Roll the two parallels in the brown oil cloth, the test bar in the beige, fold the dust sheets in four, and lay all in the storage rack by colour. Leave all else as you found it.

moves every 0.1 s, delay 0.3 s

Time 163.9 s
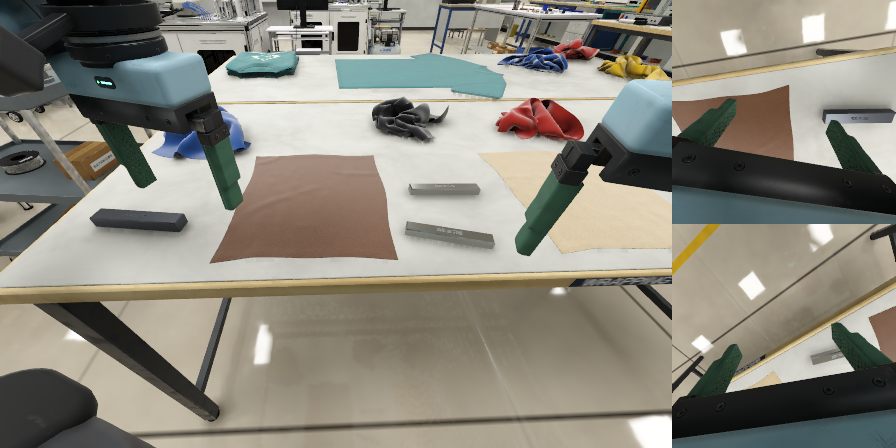C542 R554545284500600500406500533110e611525245 L457544309501600500406501534110e389525302 E520543

hold
E491497
E467489
E434479
E401468
E376460
E365456
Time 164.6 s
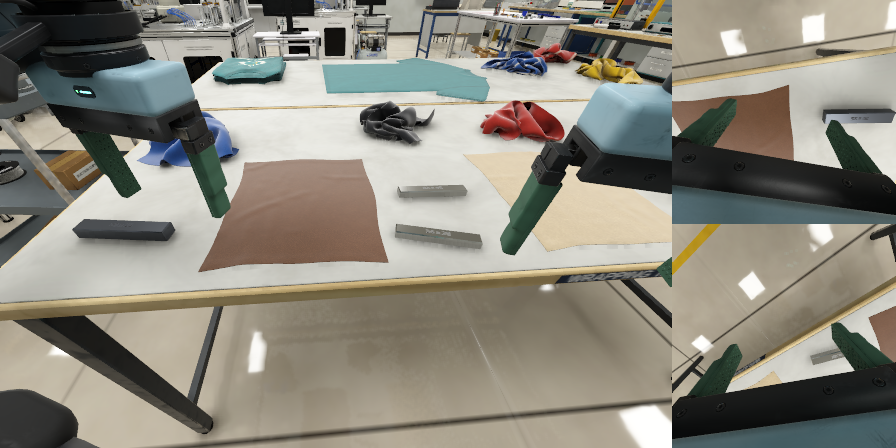C540 R547546289500600500403500522110e608525257 L448545304501600500403501523110e381526288 E513540

E368457
E387464
E418474
hold
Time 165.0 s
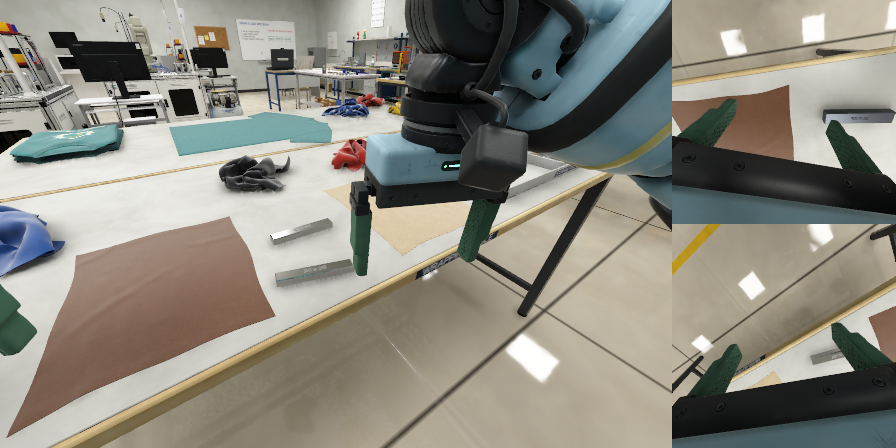C530 R508550305500600500405500468110e577529310 L416549265500600500405501468110e367530217 E481530

hold
hold
hold
hold
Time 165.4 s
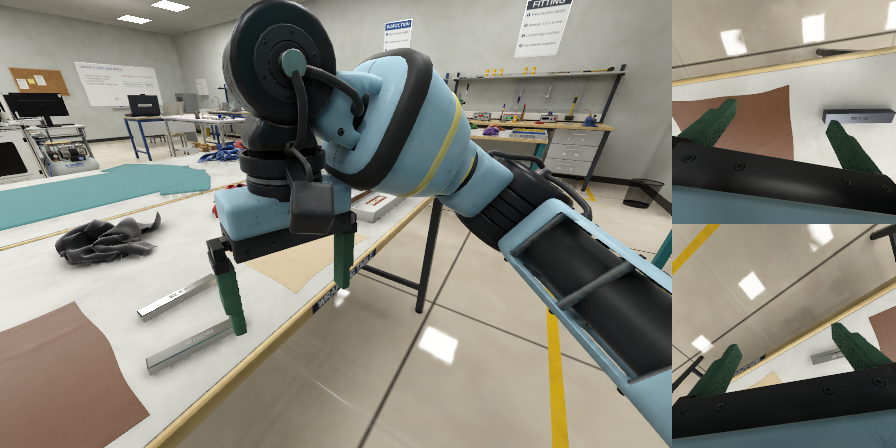C525 R486552304500600500418500443110e551531328 L409551241500600501418501443110e375532181 E465525

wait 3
R500501500
Re501499500 L500501500e500499499
Re502497500 Le500497498
hold
Re502496499 Le501494497
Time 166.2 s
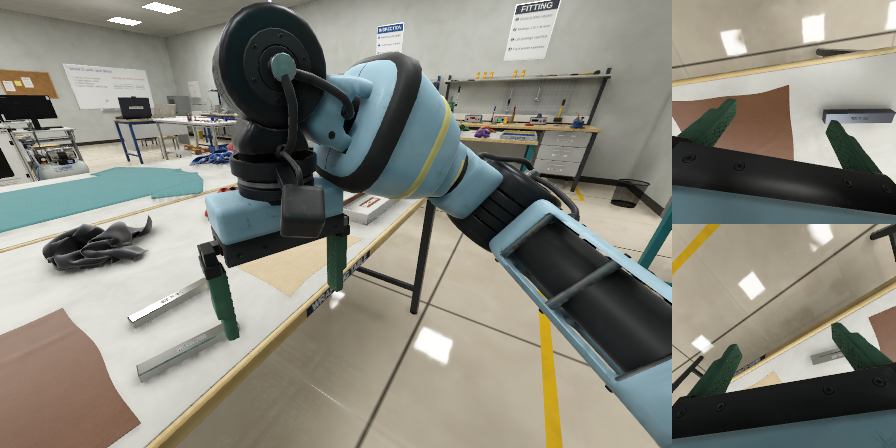C525 R486552304500600500418500443110e550532328 L409551240500600501418501443110e375532181 E465525

Re503495499 Le501492495
Re504493499 Le501491496
Re504494499 Le500494495
Re504493499 Le500492495
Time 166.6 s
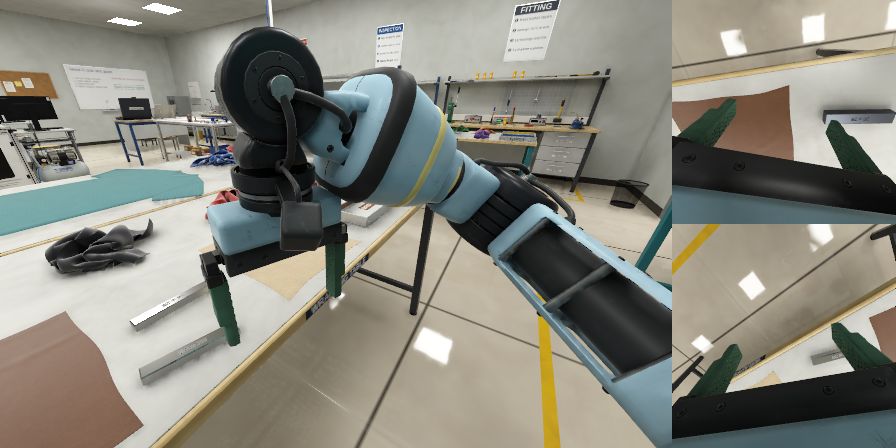C525 R485556305500600500418500443110e551533329 L408555241500600500418500443110e375533180 E465525

Re504493499 Le500491494
R500501500e505491498 Le501489494
Re505491498 L500501500e502490494
Re505490498 Le501488494
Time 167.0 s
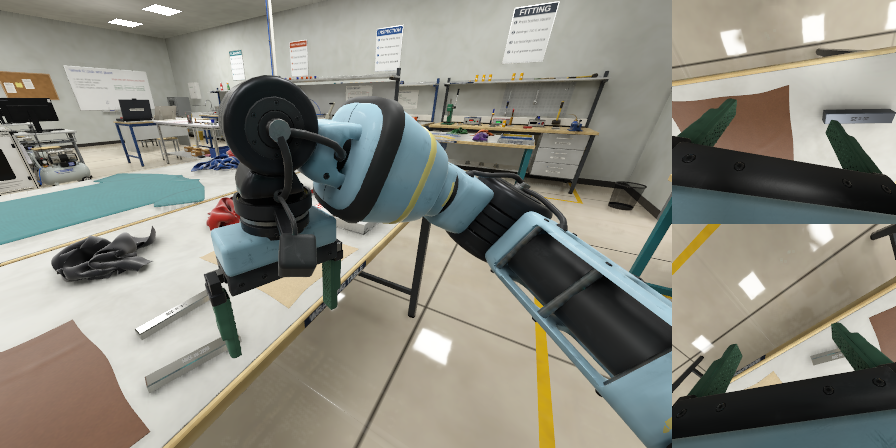C525 R484563307500600500418500443110e551537330 L407562243500600501418501443110e374536180 E465525

Re504490498 Le501488494
Re504489498 Le501487495
Re504489498 Le501487495
Re504489498 Le501487495
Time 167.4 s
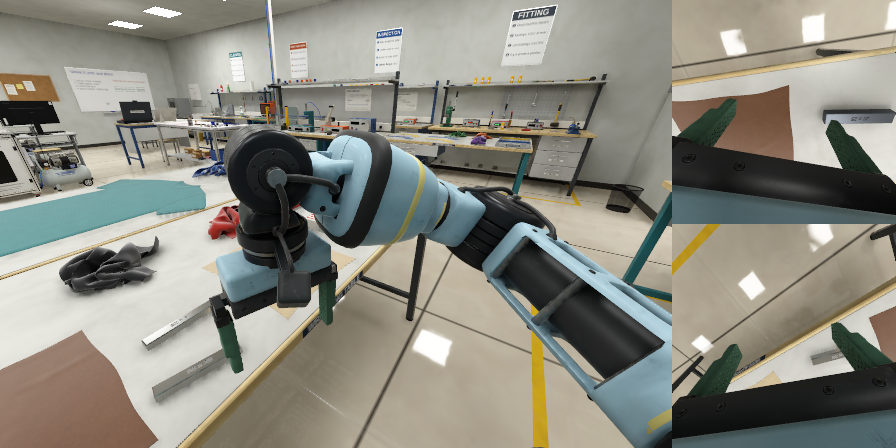C525 R482572309500600500418500443110e552542331 L405571245500600501418501443110e373540180 E465525

Re504489498 Le501487495
Re504490498 Le501487496
Re504489498 Le501487496
Re503489498 Le501488496
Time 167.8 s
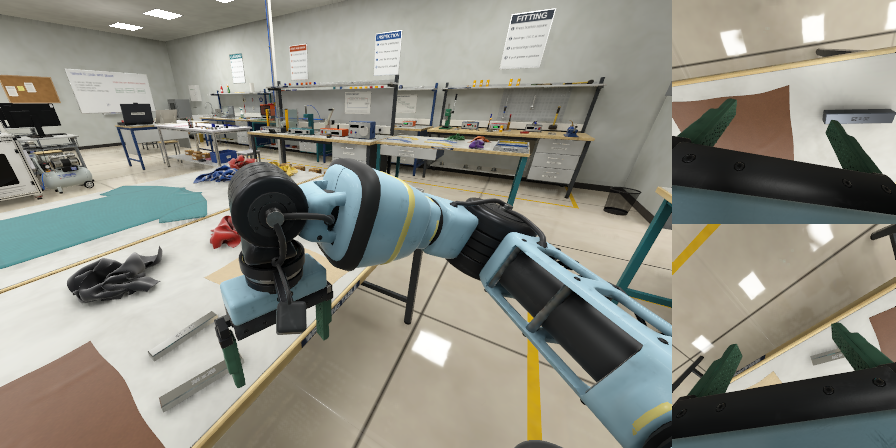C525 R481581311500600500418500443110e552546333 L404581247500600500418501443110e372544180 E465525

Re503491498 Le501489497
Re503491498 L500500500e501489497
Re503490498 Le501489497
Re502491498 Le502490497
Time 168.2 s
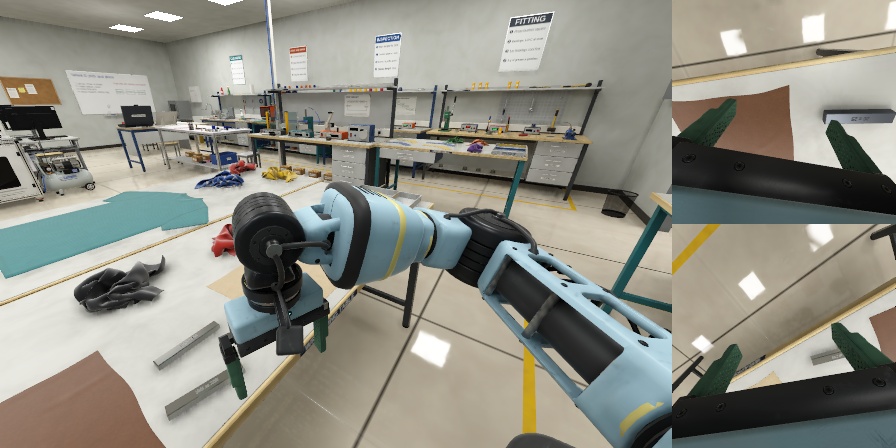C525 R480590313500600500418500443110e552550334 L403589249500600500418500443110e371547180 E465525

Re502490497 Le502489498
Re503488496 Le502486498
Re503486496 Le503484497
Re503485495 Le503483497
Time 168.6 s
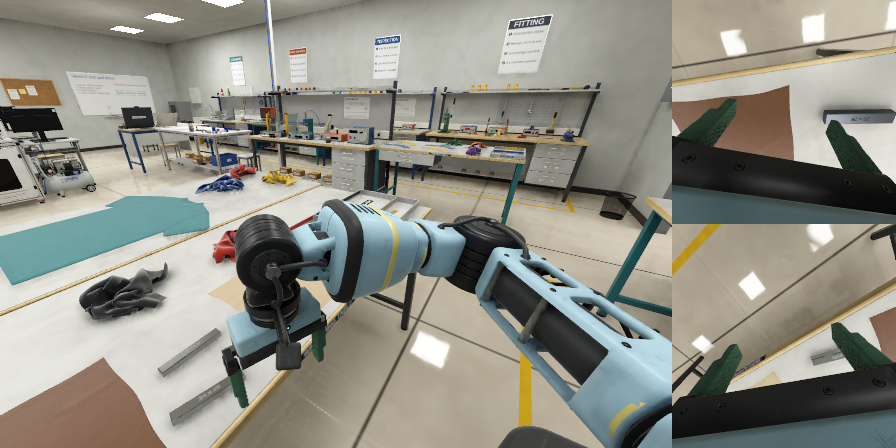C525 R478597315500600500418500443110e552554334 L401597251500600501418501443110e370550181 E465525

Re503485495 Le503483498
Re502487495 Le503485498
Re502489496 Le503488498
R500499500e501490496 L500499500e503490499
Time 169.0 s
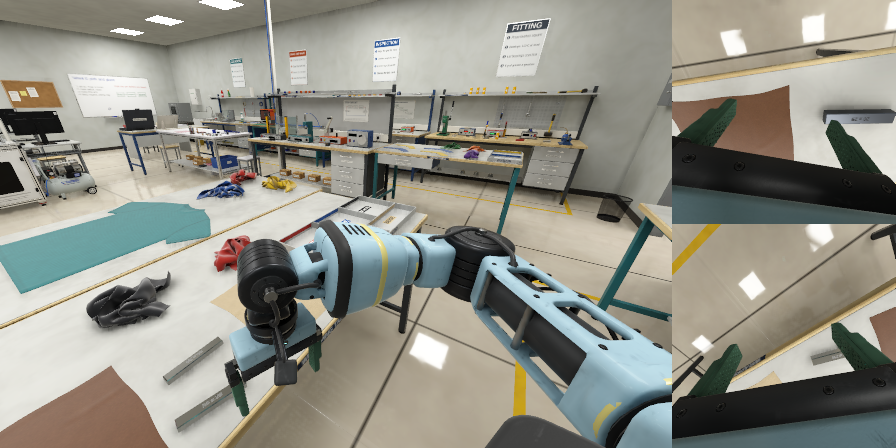C525 R476608318500600500418500443110e551558336 L399607254500600500418500443110e369553183 E465525

Re501492496 L500498500e502491499
R500498500e501493497 Le502492499
Re501493497 Le502493499
hold
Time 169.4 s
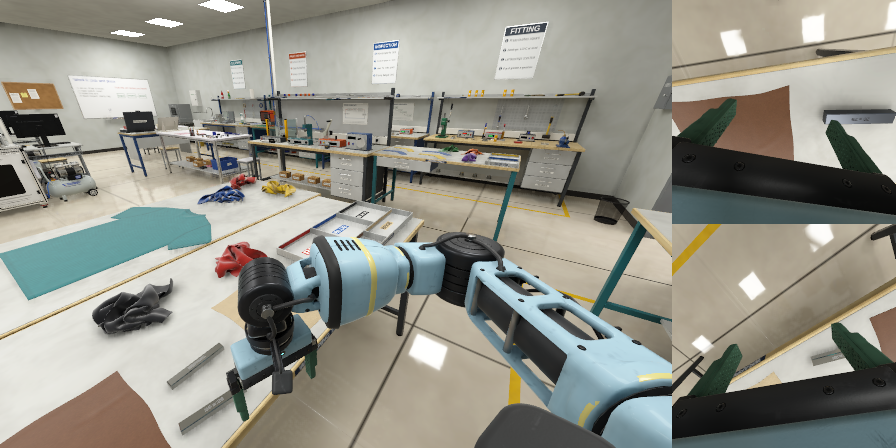C525 R474616321500600500418500443110e549561337 L397615257500600500418500443110e369556186 E465525

L500498500
hold
hold
hold
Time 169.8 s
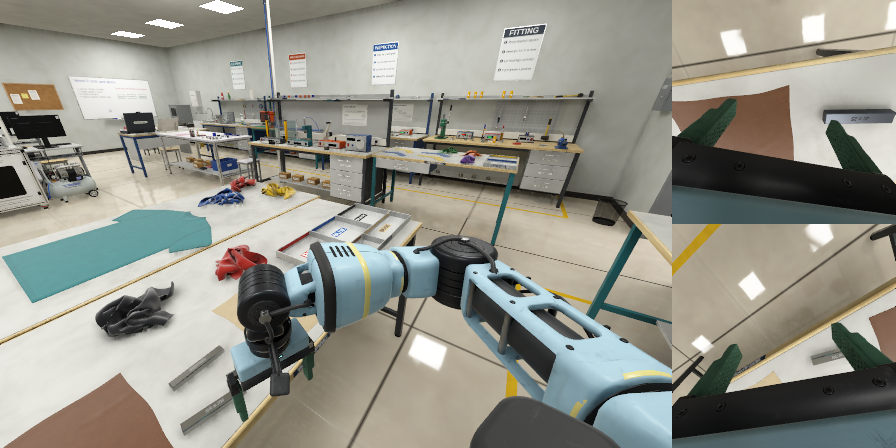C525 R473619323500600500418500443110e548563338 L396618259500600500418501443110e368558187 E465525

hold
B501500501
B508499506
B519499516
B532499527
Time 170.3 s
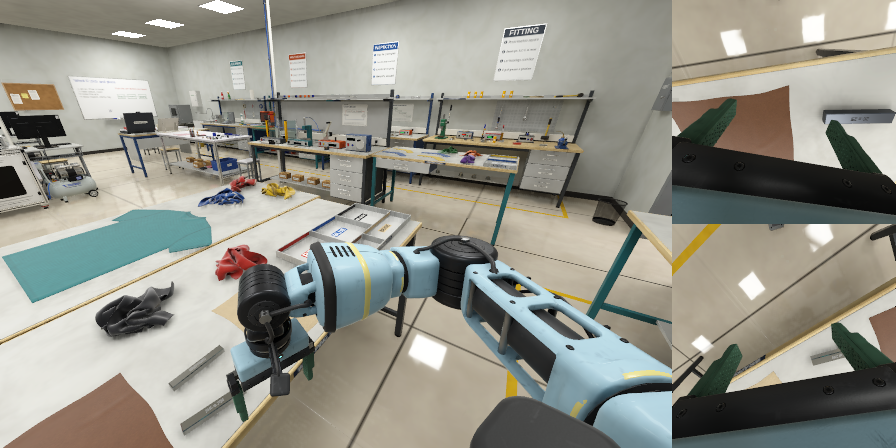C525 R473619323500600500418500443110e548563338 L396618259500600500418501443110e368558187 E465525

B543498536
B553498543
B559498549
B562498553
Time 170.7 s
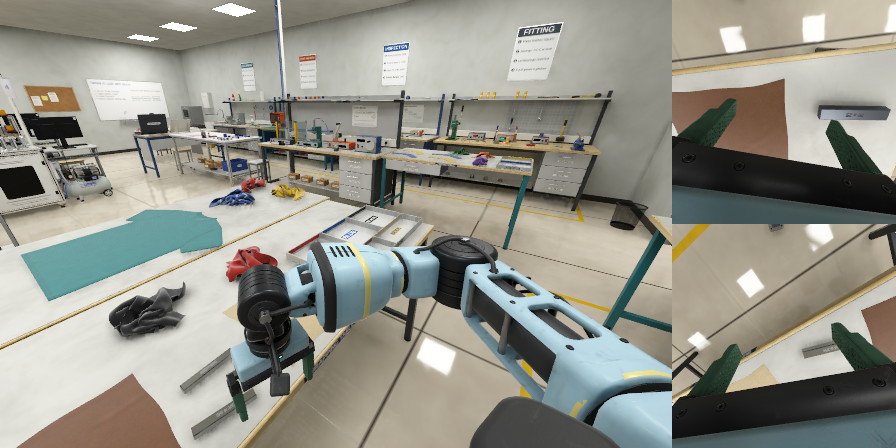C525 R473618323500600500418500443110e545563341 L396618259500600501418501443110e367558188 E465525

B563498553
B561498551
B556499548
B549499542
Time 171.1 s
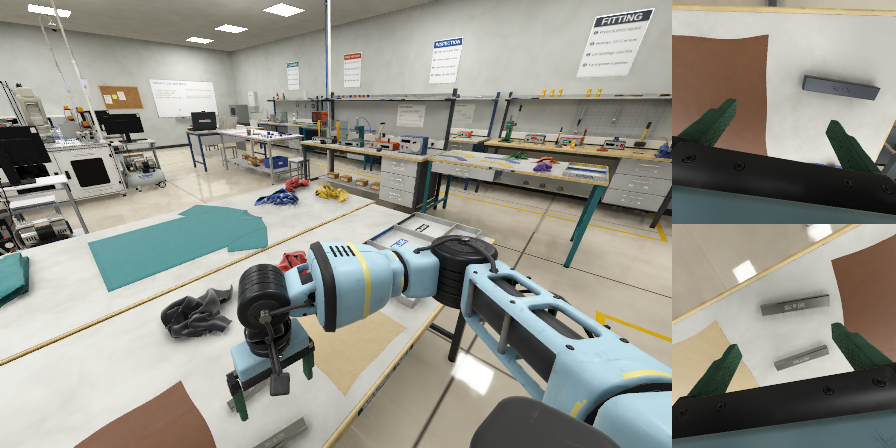C525 R473619323500600500418500443110e544563341 L396618259500600501418500443110e367558187 E465525

B540499533
B528498523
B515499513
hold
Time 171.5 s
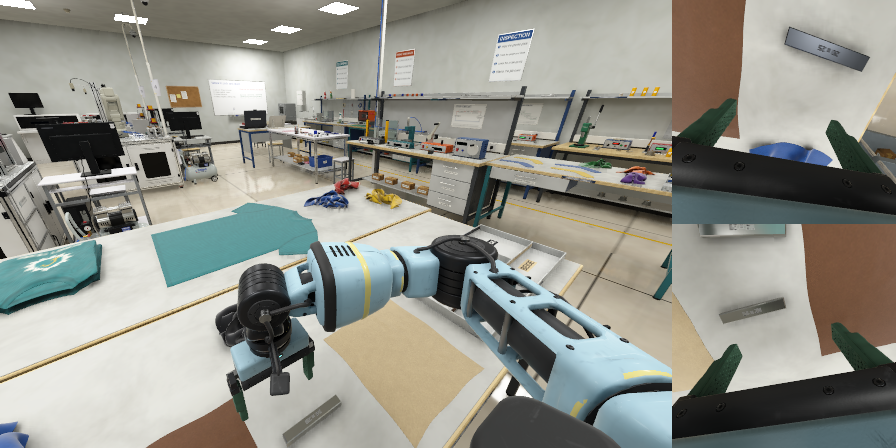C525 R473619323500600500418500443110e546563339 L396618259500600500418501443110e368557187 E465525

hold
hold
hold
hold
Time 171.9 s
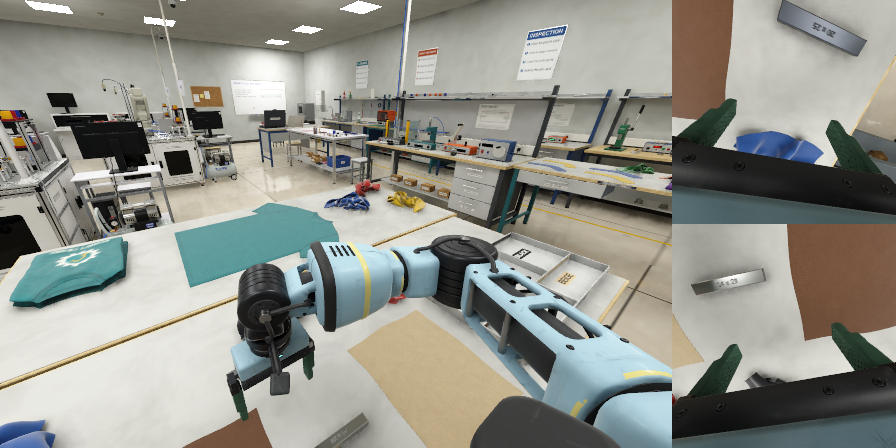C525 R473619323500600500418500443110e549563337 L396618259500600500418501443110e368558187 E465525

hold
hold
E501501
E516512
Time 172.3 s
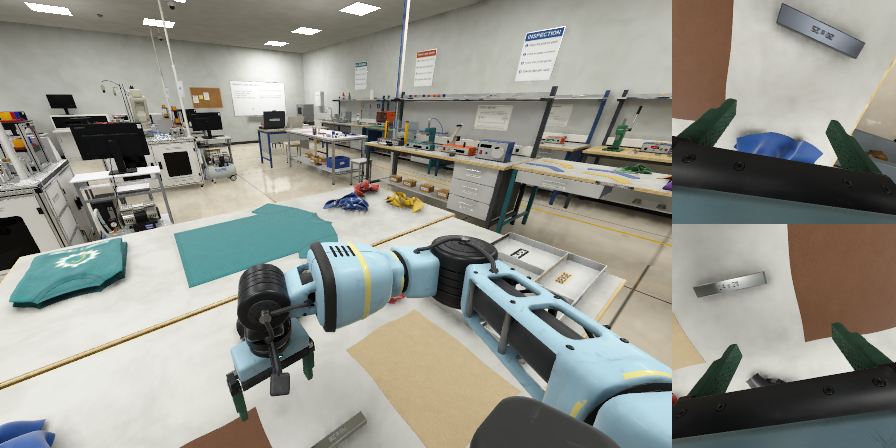C525 R473619323500600500418500443110e549563337 L396618259500600500418501443110e368558187 E465525

E545534
E578560
E602578
E608583
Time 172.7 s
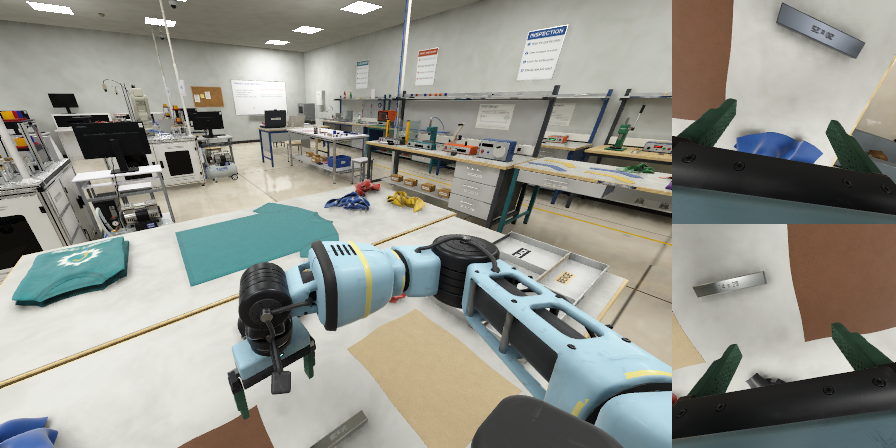C526 R476618324500600500416500445110e552562336 L397617262500600501416501446110e367557191 E467526

E594573
E563549
hold
hold
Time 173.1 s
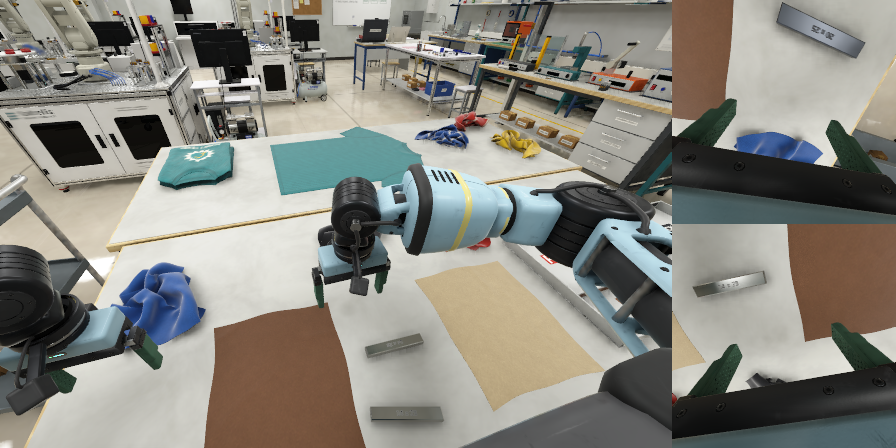C544 R517611326500600500401500484110e592555307 L420610302500600500401501484110e364550249 E491545

hold
hold
hold
hold
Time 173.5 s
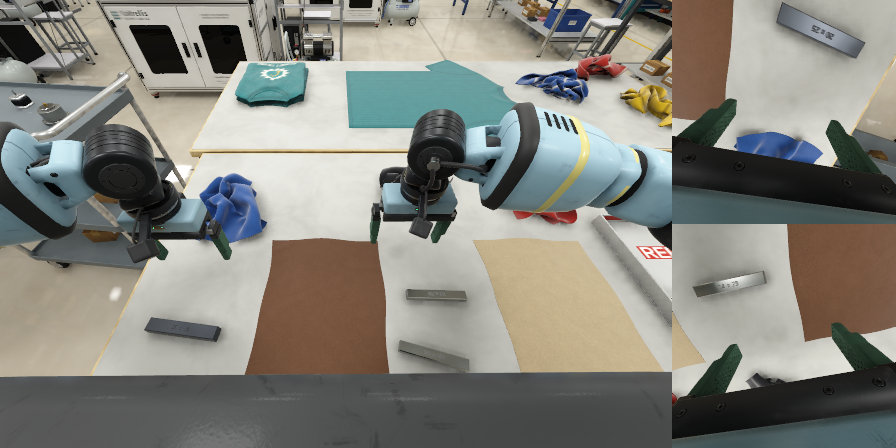C552 R532608324500600500400500500110e603553292 L433607315501600500400501500110e369547272 E500552

R502501499500497500500
R503502497500493500492
R506504495500487500500
R507505494500483500492
R508505492500482500500
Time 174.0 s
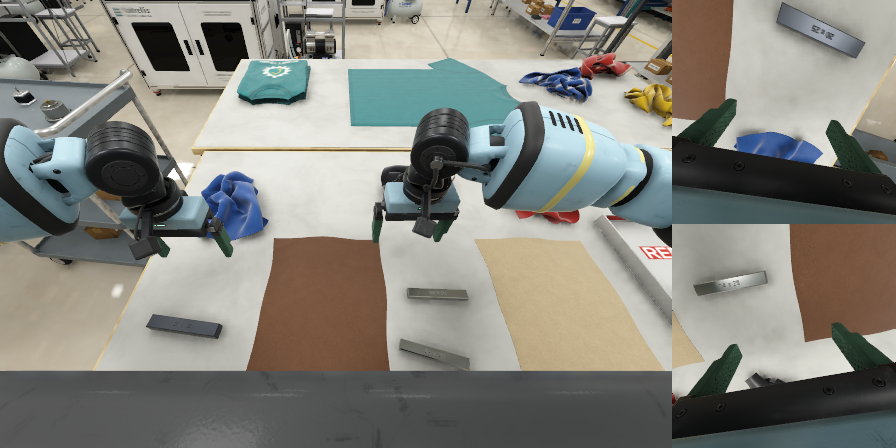C552 R533609323500600500400500495105e604553292 L433607315501600500400501500110e369547272 E500552

R508505492500482500494
R507505491500481500500
R508506492500481500495
R508507492500481500500
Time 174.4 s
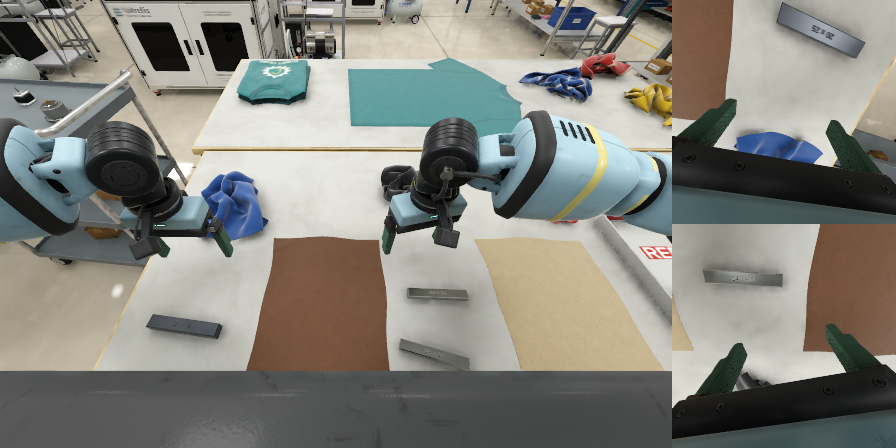C552 R537611320500600500405500469091e607553289 L433607315501600500400501500110e369547272 E500552

R509507493500481500494
R508505493500482500500
R508505493500482500495
R508505492500481500500
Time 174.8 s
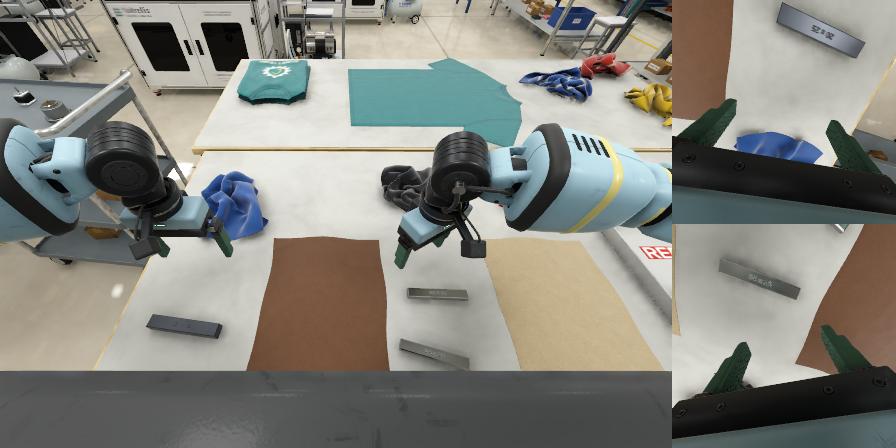C552 R540614316500600500418500443080e611554286 L433607315501600500400501500110e369547272 E500552

R507505492500481500494
R507504493500482500500
R507504493500482499494
R506503495500486499500
